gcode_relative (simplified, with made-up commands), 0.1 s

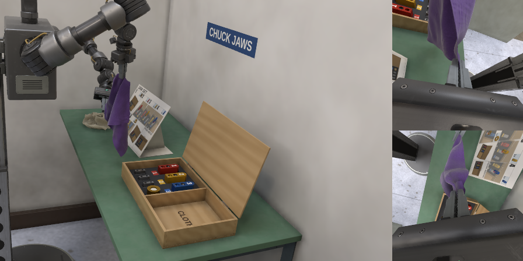R 422 -59 439, 4 20 -98, 82 55 15, 3. L 384 95 225, -20 -81 -55, -98 15 13, 2. Base. Camera -34 -1774 880, 42 84 -35, 91 -40 12

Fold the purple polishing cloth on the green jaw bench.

T1 G91 G1 X-0.6 Y-5.8 Z-4.5 A0.7 B0.4 C-2.2 S3.5
T2 G91 G1 X1.9 Y5.6 Z6.1 A2.6 B-1.0 C0.5 S0.4
